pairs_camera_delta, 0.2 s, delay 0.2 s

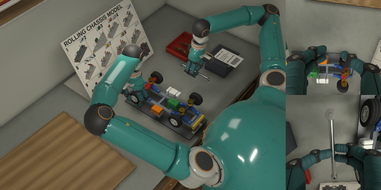R 221 -95 1681, 1 67 74, -64 57 -51, 3, tips 0 -11 129, 12 9 130, -12 9 130. L -33 21 1522, 1 67 74, -78 -46 42, 30, tips 0 24 145, 12 -22 146, -12 -23 147. Base. Camera 1315, -1 -67 -74

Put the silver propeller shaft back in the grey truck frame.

R: position x=-34 y=+10 z=-18 rotation rx=-0.1 ry=-0.2 rz=-0.4 grip=-3 thumb thumb_x=+0 thumb_y=+3 thumb_z=-2 index index_x=+0 index_y=-3 index_z=-2 middle middle_x=+0 middle_y=-2 middle_z=-1 | L: position x=+0 y=+1 z=+1 rotation rx=-0.1 ry=+0.1 rz=+0.0 grip=-1 thumb thumb_x=+0 thumb_y=+0 thumb_z=+0 index index_x=+0 index_y=+0 index_z=+0 middle middle_x=+0 middle_y=+0 middle_z=+0 | base forward=+0 left=+0 turn_left=+0.0
